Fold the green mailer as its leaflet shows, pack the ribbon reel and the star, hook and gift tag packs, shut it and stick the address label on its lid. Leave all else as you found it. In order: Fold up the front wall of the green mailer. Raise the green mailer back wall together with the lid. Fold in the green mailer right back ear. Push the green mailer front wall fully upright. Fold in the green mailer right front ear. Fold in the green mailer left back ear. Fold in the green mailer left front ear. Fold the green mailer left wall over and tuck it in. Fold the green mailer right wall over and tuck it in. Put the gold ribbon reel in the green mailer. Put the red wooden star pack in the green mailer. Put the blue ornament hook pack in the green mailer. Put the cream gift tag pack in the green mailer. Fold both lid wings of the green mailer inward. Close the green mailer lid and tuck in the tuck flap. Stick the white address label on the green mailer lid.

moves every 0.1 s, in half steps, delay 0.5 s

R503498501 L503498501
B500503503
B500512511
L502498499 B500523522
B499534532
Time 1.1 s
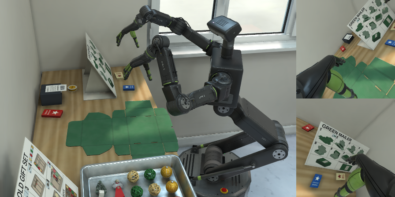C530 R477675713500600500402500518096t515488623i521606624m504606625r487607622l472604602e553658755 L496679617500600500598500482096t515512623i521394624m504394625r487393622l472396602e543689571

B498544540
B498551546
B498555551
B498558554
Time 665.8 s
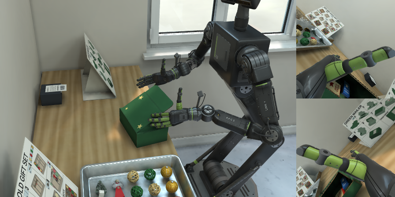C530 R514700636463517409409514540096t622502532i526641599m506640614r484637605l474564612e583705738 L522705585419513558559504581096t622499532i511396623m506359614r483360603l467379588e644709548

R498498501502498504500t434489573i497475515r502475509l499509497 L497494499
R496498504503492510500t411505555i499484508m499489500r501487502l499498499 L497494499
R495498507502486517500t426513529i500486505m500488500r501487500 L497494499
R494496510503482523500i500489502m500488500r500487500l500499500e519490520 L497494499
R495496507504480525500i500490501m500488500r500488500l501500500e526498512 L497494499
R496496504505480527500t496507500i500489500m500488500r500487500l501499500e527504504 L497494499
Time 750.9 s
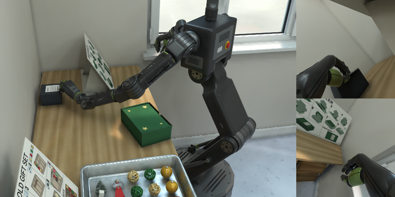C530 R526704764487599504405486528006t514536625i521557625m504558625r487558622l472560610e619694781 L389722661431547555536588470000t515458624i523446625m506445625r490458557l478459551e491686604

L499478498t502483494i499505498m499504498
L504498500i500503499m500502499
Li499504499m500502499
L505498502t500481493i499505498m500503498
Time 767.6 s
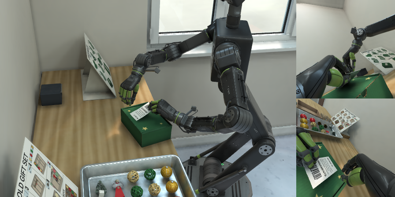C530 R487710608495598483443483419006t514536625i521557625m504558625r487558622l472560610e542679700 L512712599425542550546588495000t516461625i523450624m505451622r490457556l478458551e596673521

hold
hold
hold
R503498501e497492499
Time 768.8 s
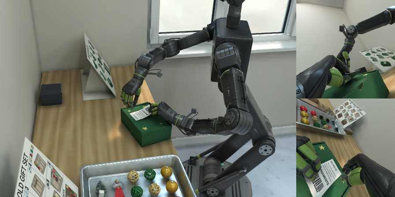C530 R489711603496600494441493419006t515536625i521557625m504558625r487558622l472560610e539670694 L513715599425542550547588495000t516461625i523450624m505451622r490457556l478458551e597676522

R508502494
R507500492
R507502492e498492492
R507502492
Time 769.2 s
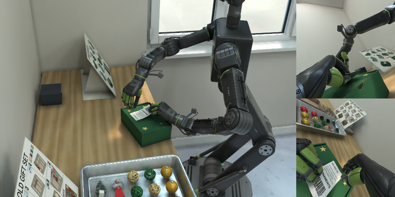C530 R491711600496600494441493419006t514536625i521557625m504558625r487558622l472560610e538668692 L513715599425542550546588495000t516461625i523450624m505451622r490457556l478458551e597676522

R508502494
R508504494e501494493
R507506496
R504506496
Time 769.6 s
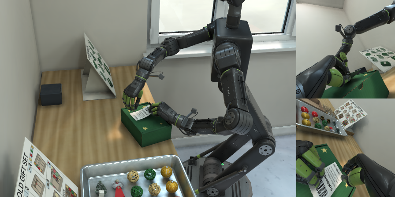C530 R492712598496600494441493419006t514536625i521557625m504558625r487558622l472560610e538668691 L513715599425542550547588495000t516461625i523450624m505451622r490457556l478458551e597676522

R505508497e499494494
R505506497
R505506497
R504508498
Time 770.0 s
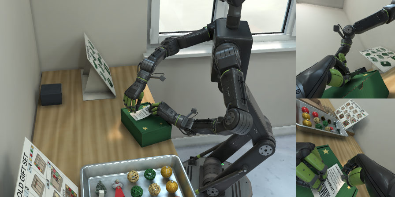C530 R493713596496600495441493419006t515536625i521557625m504558625r487558622l472560610e538666690 L513715599425542550546588495000t516461625i523450624m505451622r490457556l478458551e596676522

R503508501
R503508501
R503510501
R503510501
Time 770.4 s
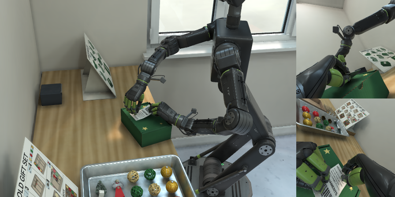C530 R494715595496600494441493419006t514536625i521557625m504558625r487558622l472560610e538665689 L513715599425542550546588495000t516461625i523450624m505451622r490457556l478458551e596676522

R503498501
R501496502t501500500
hold
hold
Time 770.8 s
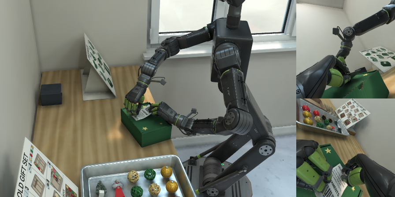C530 R494718595496600495441493419006t514536625i521557625m504558625r487558622l472560610e538667688 L513715599425542550546588495000t516461625i523450624m505451622r490457556l478458551e596676522

hold
hold
R504498503
R504500503
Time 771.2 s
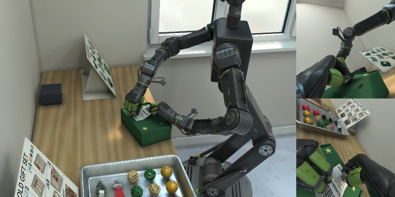C530 R494718595496600495441493419006t515537625i521557625m504558625r487558622l472560610e538667688 L513715599425542550546588495000t516461625i523450624m505451622r490457556l478458551e596676522

R505502502
R505504502
R503506501
Li498508496
Rt500499500
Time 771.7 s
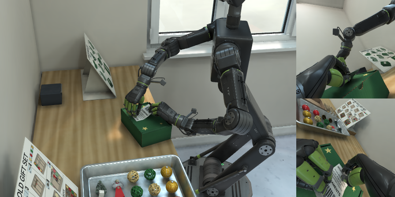C530 R494718595496600494441493419006t515537625i521557625m504558625r487558622l472560610e538667688 L513715599425542550546588495000t516461625i523450624m505451622r490457556l478458551e596676522

hold
R504504503t501499500
Rt501499500
Rt501498500
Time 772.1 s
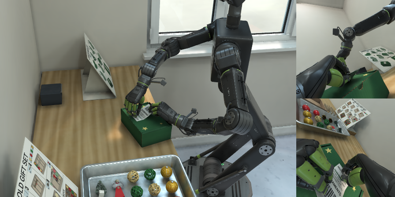C530 R494718595496600494441493419006t515537624i521557625m504558625r487558622l472560610e538667688 L513715599425542550546588495000t516461625i523450624m505451622r490457556l478458551e596676522

R501504502
hold
Rt501498501
hold
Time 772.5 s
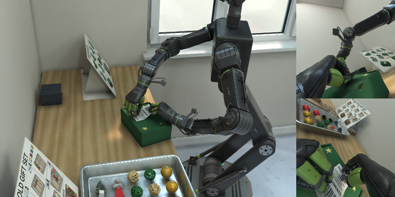C530 R494718595496600494441493419006t514537624i521557625m504558625r487558622l472560610e538667688 L513715599425542550546588495000t516461625i523451624m505451622r490457556l478458551e596676522

hold
L504496500t501491497i499505498m500503498
Rt501498501 L509496500t500498500i500501500m500501500
L513494500t500502500i500498500m500498500
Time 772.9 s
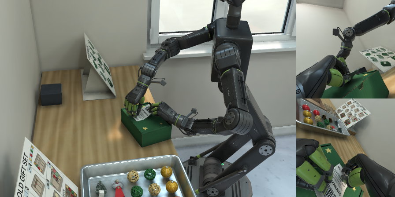C530 R494718595496600494441493419006t515536624i521557625m504558625r487558622l472560610e538667688 L513715599425542550546588495000t516461625i522451624m505451622r490457556l478458551e596676522

L517492498t500503500i500496500m500496500
L519492497t501507499i501491500m500491500r500501501l500501501
Rt498500500 L520494499i501491501m500491502r500500503
Rt497501500 L520492499t502504499i501492502m500492503r500501505l501502505
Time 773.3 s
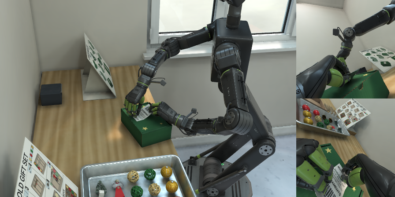C530 R494718595496600494441493419006t515536624i521557625m504558625r487558622l472560610e538667688 L513715599425542550547588495000t516462625i523450624m506451622r490457556l478458551e596676522

Rt496501500 L520492499i500496501r500503505l501501504
L520492499t503500499m501497501r500502506l501502504
Rt496500500 L519494497t503499499i500499500l500501505
Rt496500500 L519494497
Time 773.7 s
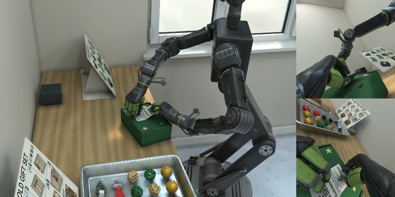C530 R494718594496600494441493419008t518535625i521557625m504558625r487558622l472560610e538667688 L516714598425542550546588495008t514468625i523445624m506445622r490457556l478459551e597674521

R502504504 L520492499t503498499r500500502
L520492499t502497500m500500501
L517494498
L515496499t502497500
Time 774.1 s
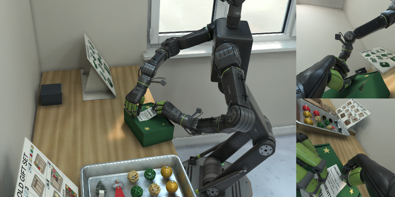C530 R494718594496600494441493419006t516536625i521557625m504558625r487558622l472560610e538667688 L519714598425542550546588495018t514471624i523439625m506439625r490460563l479461556e597672520

L511496499t501498500
Rt499499500
R498506505
Rt499498499 Lt499500501
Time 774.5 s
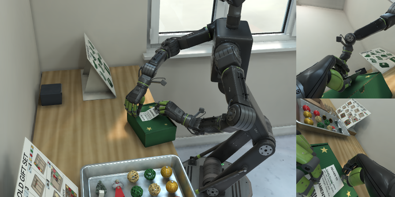C530 R494718594496600494441493419006t514537625i521557625m504558625r487558622l472560610e538667688 L522713597425542550546588495017t516470624i524438625m507438625r490460566l478461560e597669519

hold
Rt499498500 Lt498500501
R499504503
Rt499498501 Lt499500500
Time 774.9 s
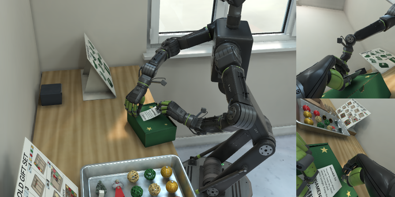C530 R495718594496600494441493419006t514537625i521557625m504558625r487558622l472560610e538667688 L524712596425542550546588495014t517468624i524438625m506438626r490460566l478461560e597667519

hold
hold
R500494504t499498501 L500500500t500498499i500505500m500506499
R500484504 Lm500506500
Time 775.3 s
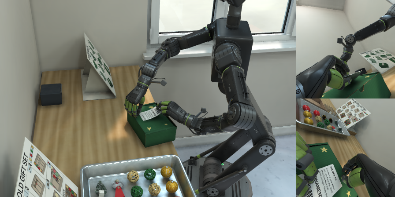C530 R494718595496600494441493419006t515537623i521557625m504558625r487558622l472560610e538667688 L524712596425542550546588495015t516468625i524438625m506438626r490460566l478461560e597667519

R499474507498502501500 L501500502t500499500i500505500m500506500
R499472512498504501500t501501500 Lt500501500i500505500m500505500
R498478519500506500500 Li500505500m500506500
R495484525500506500500 Li500505500
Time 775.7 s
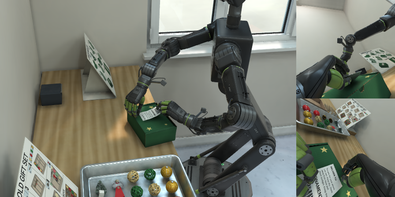C530 R494718595496600494441493419006t515537624i521557625m504558625r487558622l472560610e538667688 L524712596425542550546588495014t515468625i524438625m506438626r490460566l478461560e597668519

R494488528500506500500 L501500502t500496499i500501499m500501499
R494488528t500501500 Lt501491498i499502499m499501498r500500498l501499498
R496492527500504500500 Lt501485495i499504497m499504496r500500497
R496494527500504500500 Lt501486495i498505497m499505497l501499497
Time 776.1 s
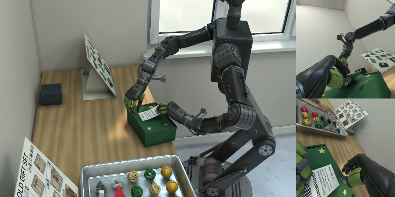C530 R494714596496600494439492421008t514535625i521557625m504558625r487558622l472560610e537666690 L524713596425542550546588495006t515467624i524445626m507446626r490460566l478461560e597668519

R495496530500504500500 L504500503t501487496i498507497m500506497r500500497
R496496527500504500500 Lt501489496r500500497l500500498
R499498516 Ll500500498
L501498502t501489496m499506497r500500497l500500498
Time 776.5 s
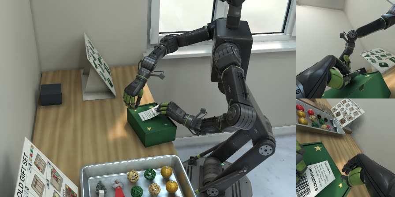C530 R492712602495600494437493423007t515536625i521557625m504558625r487558622l472560610e537665695 L524713596425542550547588495000t516462623i523448625m506449624r490460565l479461559e598668519

Ll500499498
Lr500499497l500499498
Ll500499498
hold
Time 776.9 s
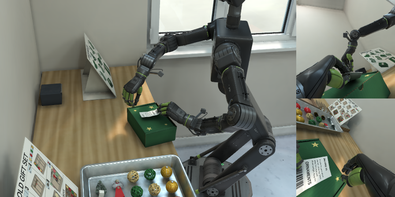C530 R490711607495600494434493425006t515536625i521557625m504558625r487558622l472560610e536665700 L524713597425542550546588495000t515460623i523449624m506450624r490460561l479460556e598668519

Lr500499498l500499498
L504496503
hold
hold
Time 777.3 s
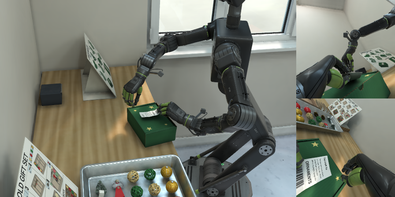C530 R491711607495600494434493425006t515536625i521557625m504558625r487558622l472560610e536665700 L524714596425542550547588495000t515460623i523449624m506450624r490459558l479459553e598669519

hold
L503494501501498502500
L501490502504498503500
L499488503505496502500
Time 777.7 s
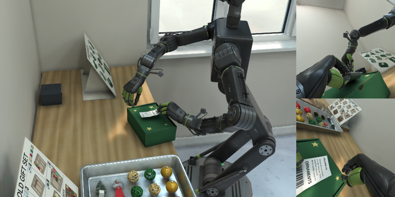C530 R491711607495600494434493425006t515536625i521557625m504558625r487558622l472560610e536665700 L524713597425542550546588495000t515460623i523449624m506450624r490458556l478458551e598669519

L499484503506496504500
L498482501506496504500
L497480499508494503500
L497480499508494503500
